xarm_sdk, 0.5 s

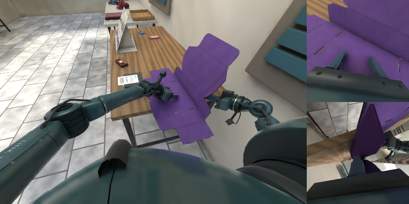R 420 -368 853, 83 42 -37, -35 90 25, 0. L 540 -242 798, 31 -76 -57, -93 -37 0, 70. Base. Head -14 49. Camera 104 -19 1254, 64 -16 -75, -25 -97 0
right.set_servo_cartesian([419.8, -368.3, 853.5, 146.4, 63.3, 170.2])
right.set_gripper_position(0)
left.set_servo_cartesian([539.7, -242.2, 797.8, -180.0, -55.1, -68.2])
left.set_gripper_position(543)
base.move(0.0, 0.0, 0.0)
head.move(-14.4, 48.8)

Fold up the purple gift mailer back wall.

right.set_servo_cartesian([403.4, -406.4, 832.8, 168.2, 73.9, 177.5])
left.set_servo_cartesian([535.1, -232.4, 835.8, -179.9, -54.1, -69.0])
left.set_gripper_position(497)
base.move(0.0, -0.1, 0.0)
